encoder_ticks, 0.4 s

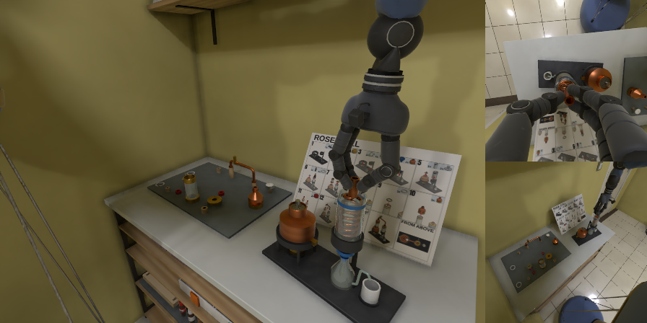R joints 103 77 -124 104 -68 3 36, 593 -612 290, -2 9 -100, 18 98 9, 3, tips 0 -13 176, 15 11 178, -15 15 178. Torso joints 935. Base. Camera 102 -747 535, 68 62 -38, 65 -75 -5
3222,2928,641,3234,1274,2078,2456,3,0,-13,176,15,11,178,-15,15,178,935,0,0,2048

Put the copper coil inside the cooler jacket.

3214,2927,640,3230,1282,2076,2454,0,0,-6,173,15,7,176,-15,5,174,935,0,0,2048
